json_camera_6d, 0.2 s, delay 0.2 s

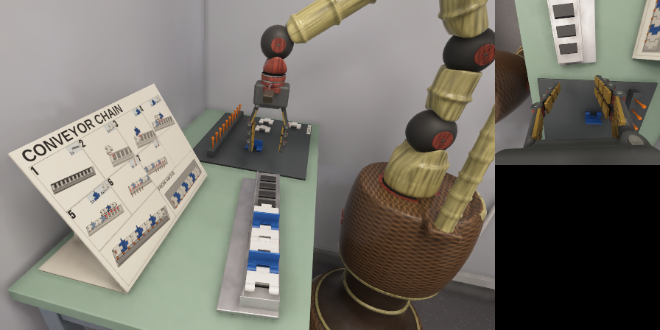R 56 -61 853, -6 87 49, -99 -13 10, 76. Camera 485, 6 -86 -51
{"arm": {"position": [0.056, -0.061, 0.853], "rotation": [-0.148, 0.479, -0.865, -0.987, -0.127, 0.098], "gripper": 0.076}}

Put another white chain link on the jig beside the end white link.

{"arm": {"position": [0.059, -0.118, 0.957], "rotation": [-0.178, 0.486, -0.856, -0.982, -0.150, 0.119], "gripper": 0.076}}
